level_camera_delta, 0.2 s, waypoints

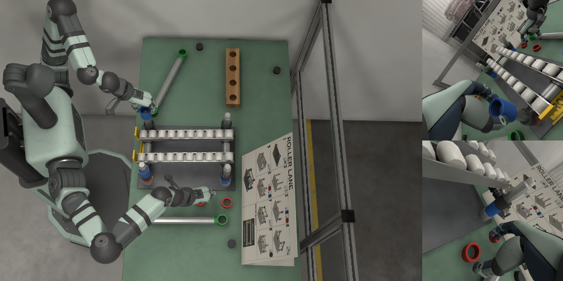R -12 1584 409, 0 100 0, 95 0 32, 57, tips 13 5 105, 20 74 105, 5 74 106, -9 34 55. L -214 1438 693, 0 100 -1, -100 0 2, 33, tips 12 -15 105, 19 -60 106, 5 -61 106, -8 -36 47. Base. Camera 1656, 2 93 37, 100 -2 0

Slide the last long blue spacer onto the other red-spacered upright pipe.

R500500500500500500499t500500500i500500500m500499500r500500500 L500522499500500500485t501485497i499508498m500508498r500501500 B500500500
